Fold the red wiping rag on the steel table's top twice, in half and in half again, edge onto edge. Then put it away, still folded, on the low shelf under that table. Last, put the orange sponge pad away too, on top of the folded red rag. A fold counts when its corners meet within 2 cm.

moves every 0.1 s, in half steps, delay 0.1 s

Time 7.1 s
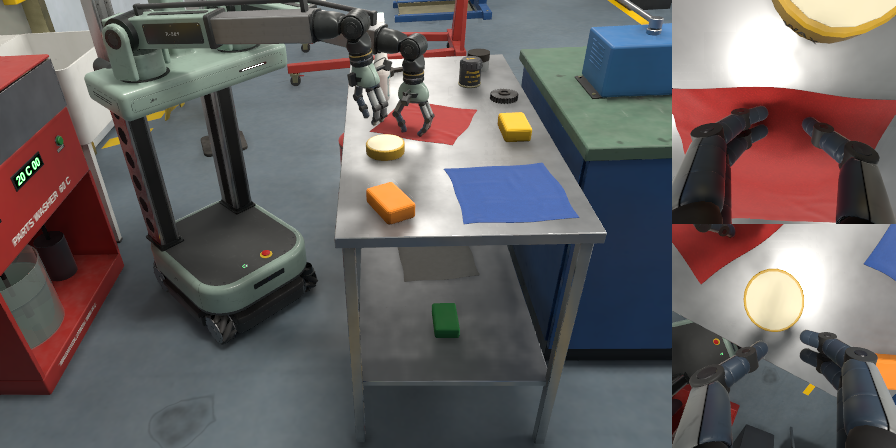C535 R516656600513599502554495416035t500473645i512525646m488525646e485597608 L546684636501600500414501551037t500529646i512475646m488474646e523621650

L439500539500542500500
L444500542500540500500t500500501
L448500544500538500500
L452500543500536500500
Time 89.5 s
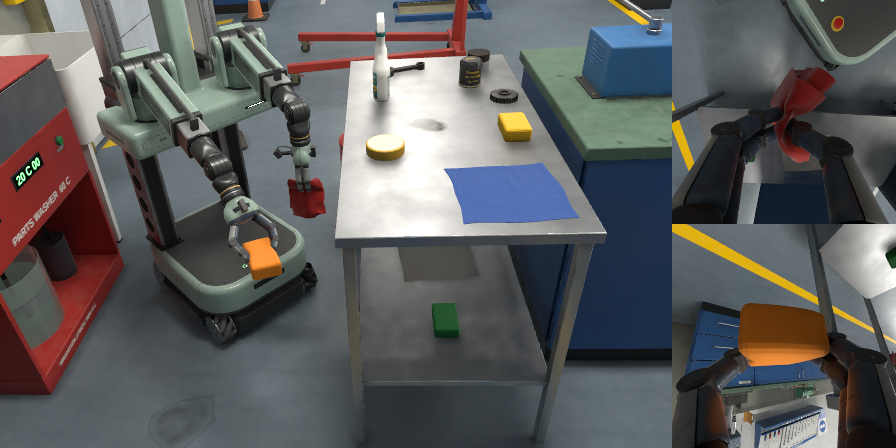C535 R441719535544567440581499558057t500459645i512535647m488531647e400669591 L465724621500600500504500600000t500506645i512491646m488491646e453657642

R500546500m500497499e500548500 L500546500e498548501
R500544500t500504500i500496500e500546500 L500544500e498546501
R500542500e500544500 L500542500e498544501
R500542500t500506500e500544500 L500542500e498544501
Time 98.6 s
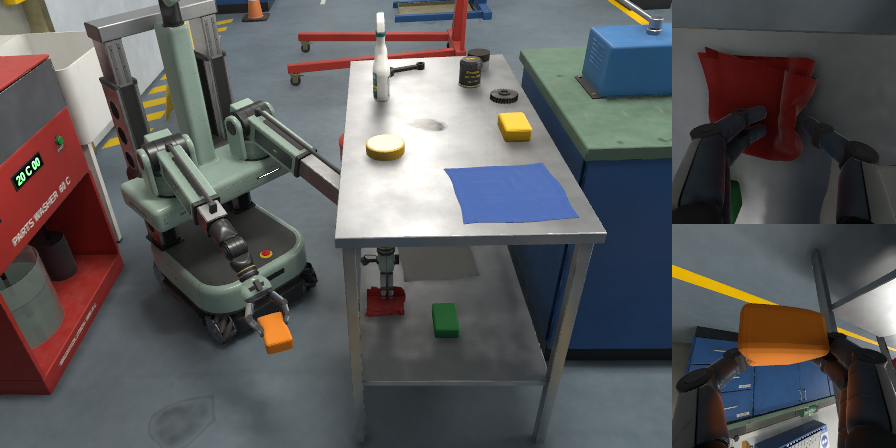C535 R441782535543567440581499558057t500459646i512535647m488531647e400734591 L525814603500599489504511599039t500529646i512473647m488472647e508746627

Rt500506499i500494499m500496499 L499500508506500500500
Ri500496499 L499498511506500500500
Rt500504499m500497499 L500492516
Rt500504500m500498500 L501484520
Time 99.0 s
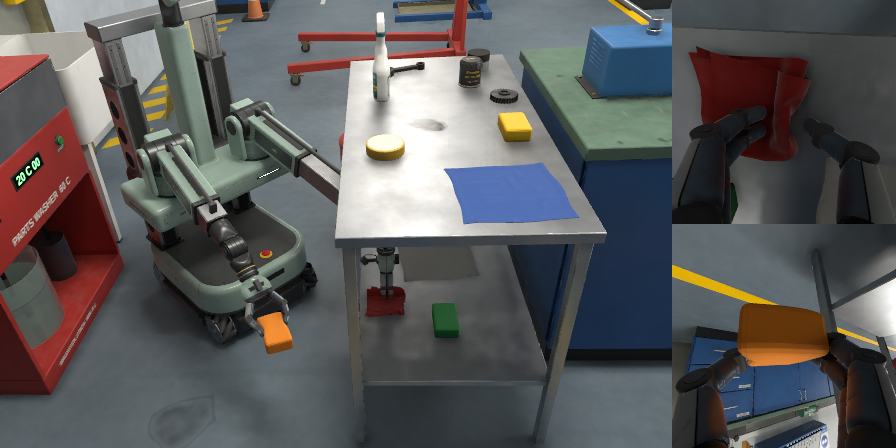C535 R441782535543567440581499558057t500459645i512535647m488531647e400734591 L525814605500600492504508600040t500529646i512473647m488472647e508746627

Ri500496500 L502476521
Rt500507500i500495499m500496499 L501466520
Rt500509499i500493499m500494498 L500454513
Rt500511499i500492499m500493498 L499442508
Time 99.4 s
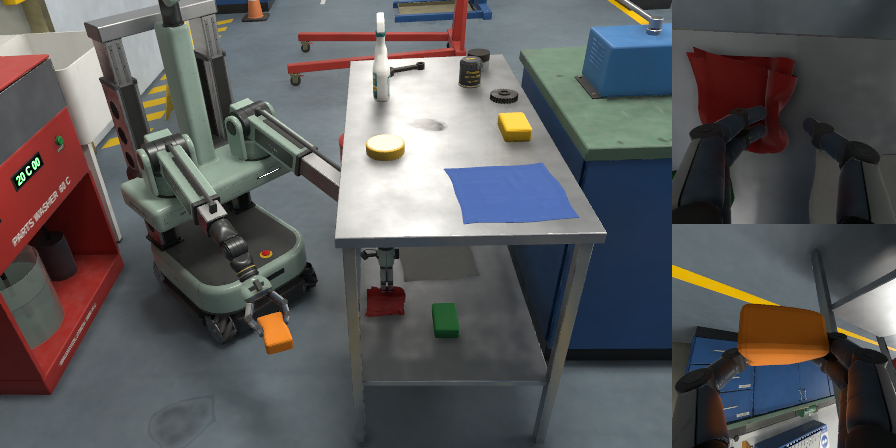C535 R441782535543567440581499558058t500458646i512535647m488531647e400734591 L525809608500600492504508600040t500529646i512473647m488472647e507742630

L498432501504500499500
Rt500508499m500495499 L494436490506500500500
Rt500506500i500495500m500497500 L485446470507500499500
Rt500504500i500496500 L477462454507500499500
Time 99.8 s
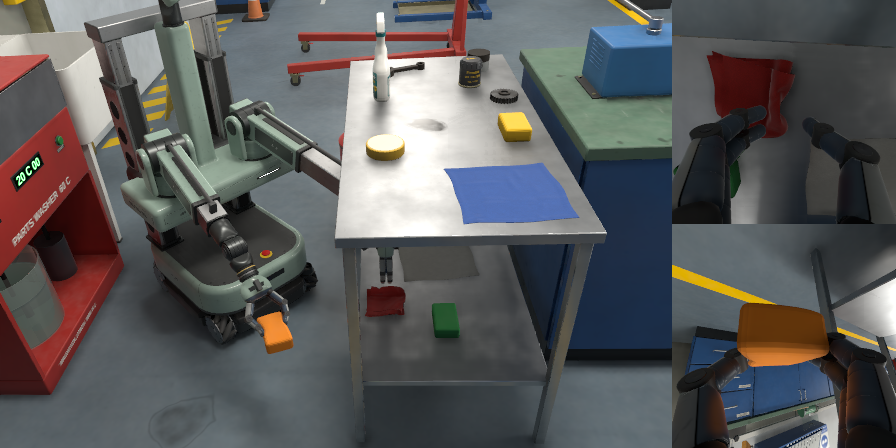C535 R441782535543567440581499558055t500460645i512535647m488530646e400734591 L524800607500600494504506600040t500529646i512473647m488472647e506734628

Ri500497500m500498500 L469476442507500499500
Rt500504500 L470486446506500500500
L480494464
Ri500495499 L490496482
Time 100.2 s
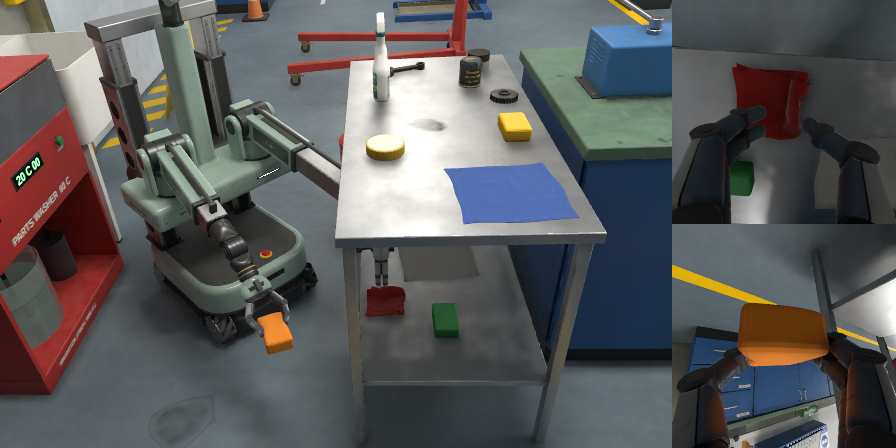C535 R441782535544567440581499558058t500458646i512536647m488531647e400734591 L520797599500600498504502600040t500529646i512473647m488472647e503731619

Rt500507499i500494499m500495499
Rt500509499i500493499m500494499
Ri500493499
Rt500508499
Rt500506499i500495499m500496499 L497510503500498500500
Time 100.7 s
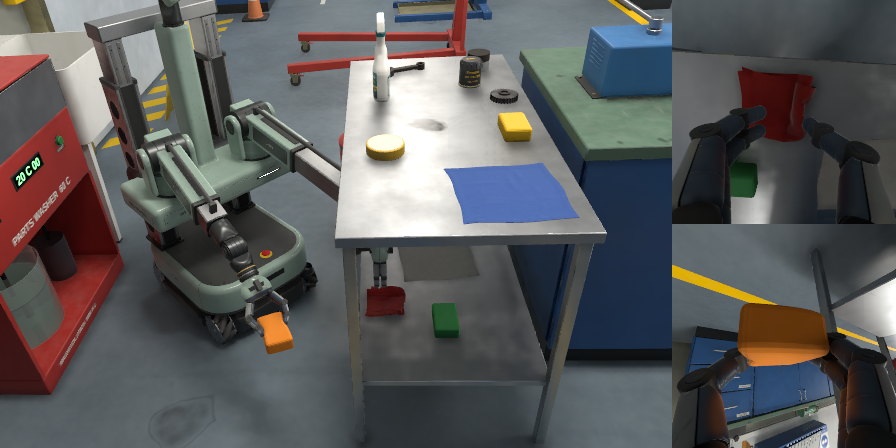C535 R441782535543567440581499558056t500460646i512535647m488530647e400734591 L519797598500600498504502600040t500529646i512473647m488472647e503731618

Rt500504500m500497500 L487534506500492500500
Ri500496500m500498500 L479558510500488500500
Rt500504500i500497500 L478574511500488500500
Rt500505499i500496499m500497499 L482576510500490500500
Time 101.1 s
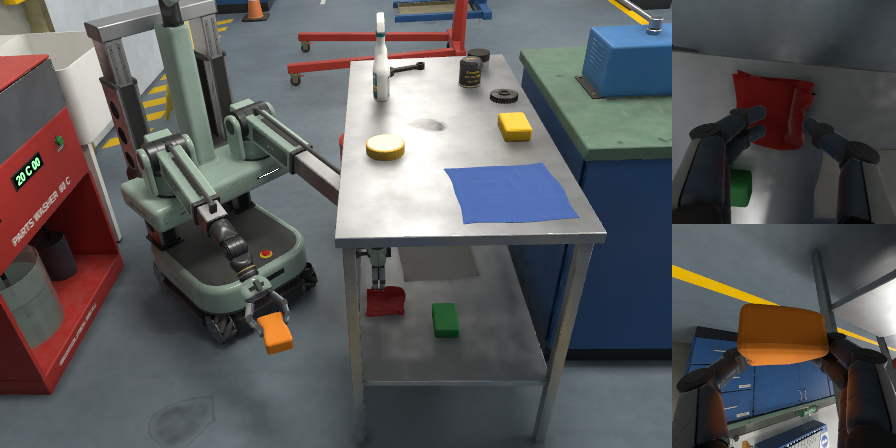C535 R441782535543567440581499558059t500458646i512536647m488531647e400734591 L517806599500600498498502600040t500529646i512473647m488472647e501737619

Rt500508499i500493499m500495499 L487570506
Rt500509499i500492499m500493499 L494558502500496500500
Rt500510499m500493499 L497546500
Rt500509499m500494499 L500532500
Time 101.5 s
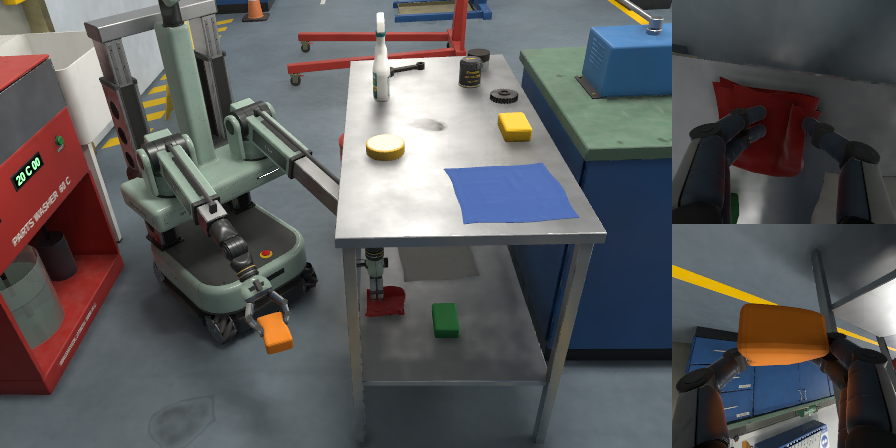C535 R441782535543567440581499558056t500460646i512535647m488530647e400734591 L516815600500600498496502600040t500529646i512473647m488472647e500746619

Rt500507499i500495499m500496499
Rt500505499i500496499m500497499
Rt500504500m500498500 Li500499500
Rt500504500i500497500
Rt500504500
Rt500506499i500495499m500496499
Rt500508499i500493499m500494499 Lt500503500i500496500m500497500
Rt500509499i500492499 L500502497
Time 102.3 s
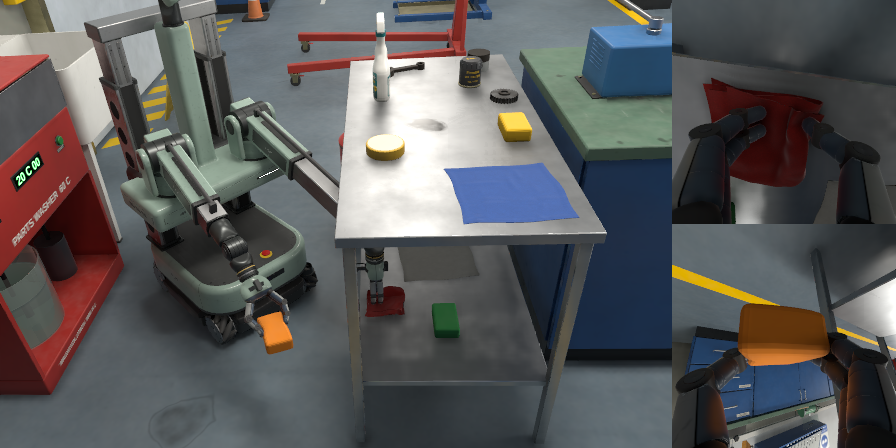C535 R441782535544567440581499558057t500459645i512536647m488531647e400734591 L516816600500600498496502600041t500529645i512471646m488471647e500748619

L499502496t500506500i500493500m500494500
Rt500507500i500494500 L499502493t500507500i500493500
Rt500506499i500495499m500497499 L499502493t500509500i500491500m500493499
Rt500505500i500496500 L499502493t500508500m500494499
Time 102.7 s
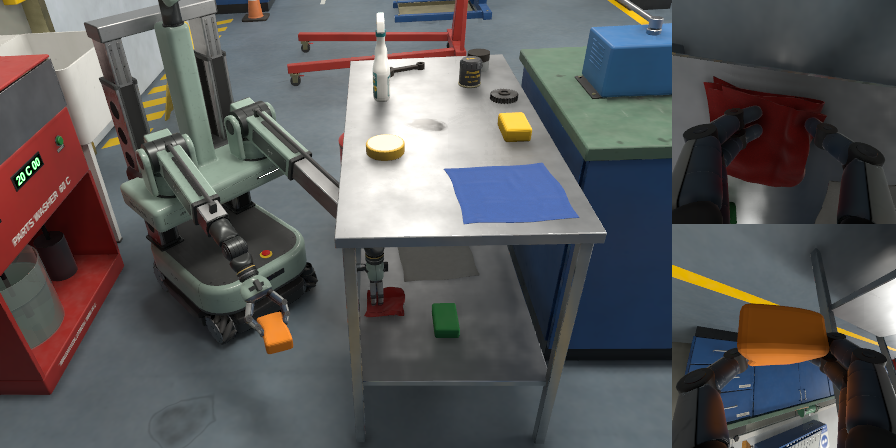C535 R441782535544567440581499558056t500459646i512535647m488530647e400734591 L515817599500600498496502600050t500534645i512466646m488467647e500748618

Rt500504500i500497500 L499502493t500509500i500492500m500492499
Rt500504500m500498500 L500500494t500508500i500493500m500495500
Rt500505499i500495499m500497499 L500500494t500507501m500499501
Rt500508499i500493499m500495499 Lt500504501i500497501m500500501
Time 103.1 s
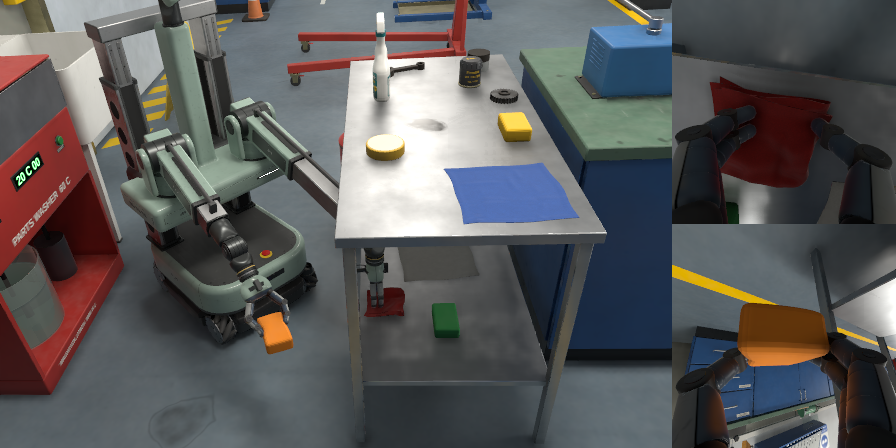C535 R441782535544567440581499558059t500458646i512536647m488531647e400734591 L516817598500600498496502600064t500541645i512459646m488461646e500748617

Rt500510499i500492499m500493499 L500494497t500496500i500504500m500504500
L500482500t500490500i500509500m500506500
Ri500493499m500494499 L500464500500502500500t500487498i500510499m500507499
Rt500506499i500495499m500496499 L500446500500504500500t500490499i500508500m500506500
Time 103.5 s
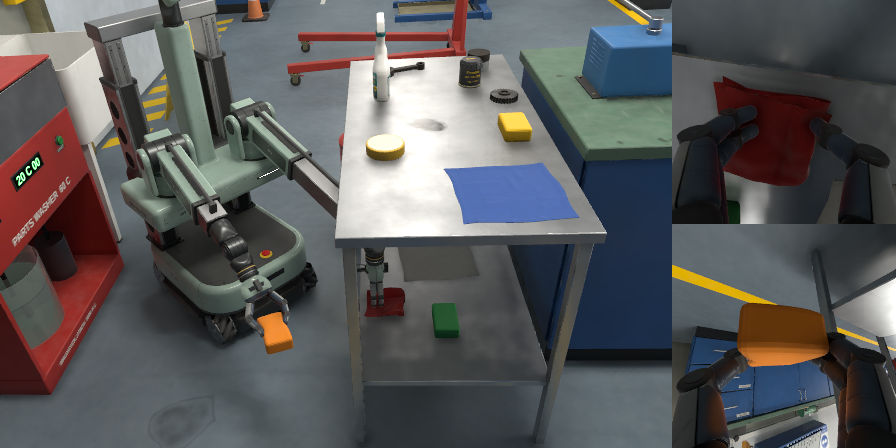C535 R441782535543567440581499558055t500460646i512535647m488530647e400734591 L516813598500600498497502600047t500531644i512467646m488467646e500746617

Rt500505499i500496499m500497499 L503434500500506500500t500505501i500497501m500497501
Rt500504500m500498500 L507430499500508500500i500495501m500495501
Rt500504500i500497500m500498500 L514428501500510500500t500508501
L523432502500510500500
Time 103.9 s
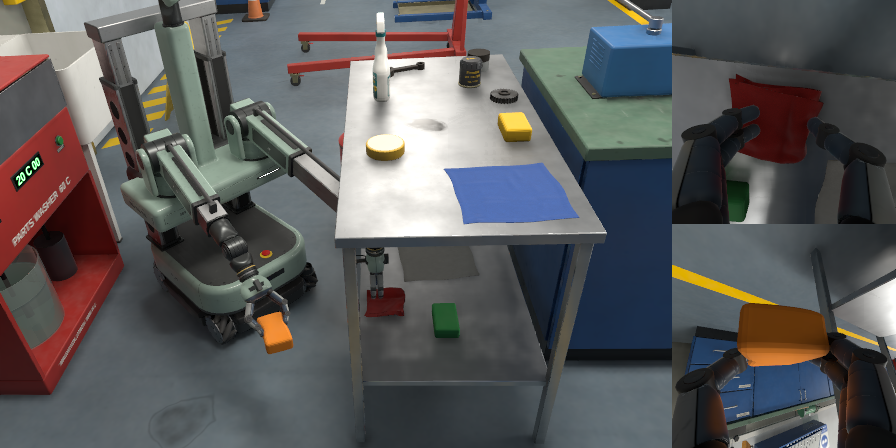C535 R441782535544567440581499558058t500458646i512536647m488531647e400734591 L517803598500600498501502600056t500537646i512464647m488463647e500737617

Rt500506499i500495499m500496499 L524442503500508500500
Rt500509499i500493499m500494499 L518462503
Ri500492499
Ri500493499
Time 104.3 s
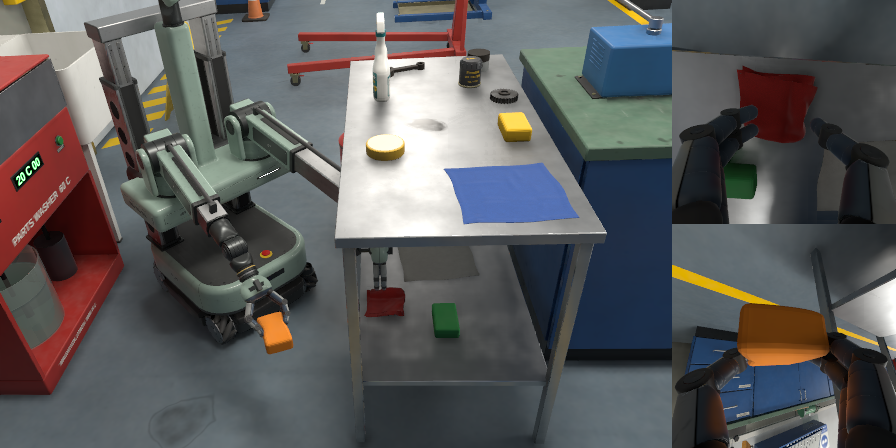C535 R441782535543567440581499558057t500459645i512535647m488530647e400734591 L519797598500600498504502600057t500538645i512464647m488463647e503731618

Rt500507499i500494499m500496499
Rt500506499i500495499
Rt500504500i500496500m500497500
R518500509500492500500i500497500m500498500 L498494520
R550502526500478500500t500504500 L492484562
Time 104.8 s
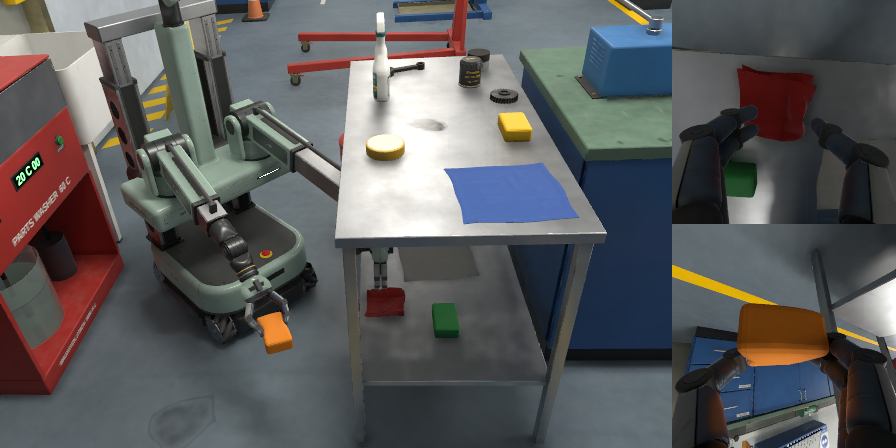C535 R441782536544567441581499559058t500458646i512536647m488531647e400734591 L520797599500600498504502600057t500538645i512464647m488463647e503731618

R584504544500466500500t500506500m500497499 L486476604
R606506554500456500500t500508499i500494499m500495499 L479470630
R614506558500452500500t500509499i500493499m500494499 L478468642
R617506561500450500500t500509499i500492499 L478468644
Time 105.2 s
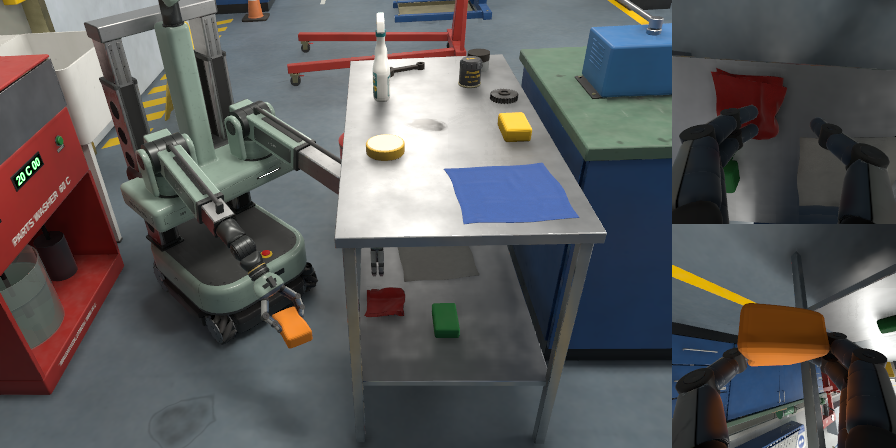C535 R456784543555568451567500574058t500459645i512536647m488531647e407735592 L517793617500600497504503600058t500538645i512464647m488463647e499727635

R615504565500450500500i500493499 L478468644
R612502570500450500500t500506500i500494499m500496499 L479468643
R609500576500450500500t500505500i500496499m500497499 L479470636
R606500578500450500500t500504500 L481474623
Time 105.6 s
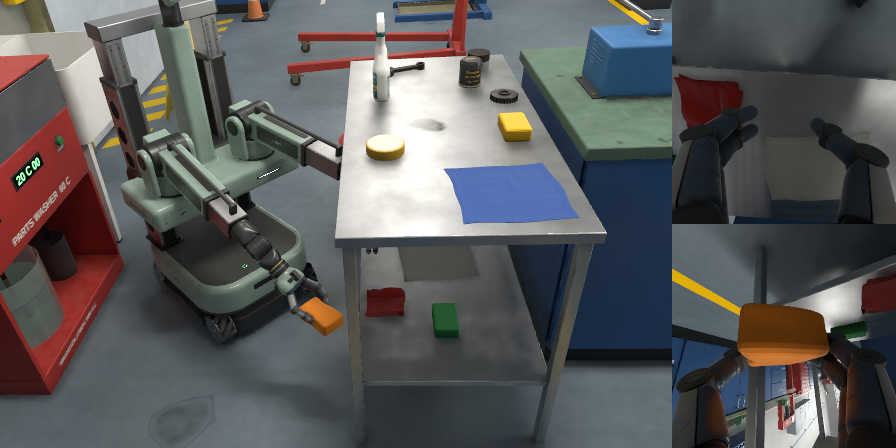C535 R475784554566568467544500590057t500459646i512535647m488531647e418736591 L514788640500600497504503600058t500538645i512464647m488463647e494723656

R605500581500450497500i500497500m500498500 L485480597
R604500582500450497500t500506499i500495499m500496499 L492486559
R601506585502450499500t500508499i500493499m500495499 L496492527
R598516588500450500500t500509499m500494499
